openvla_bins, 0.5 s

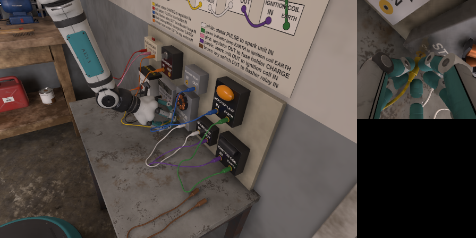R -31 1 841, 76 31 58, 35 55 -76, 19, tips 0 -17 147, 17 -5 147, 10 14 147, -11 15 147, -19 -6 147. Base. Camera 553, 5 -80 -59

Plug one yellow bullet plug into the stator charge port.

128 128 128 128 128 128 15 128 132 128 124 129 128 126 125 128 130 125 128 132 130 128 128 128 128
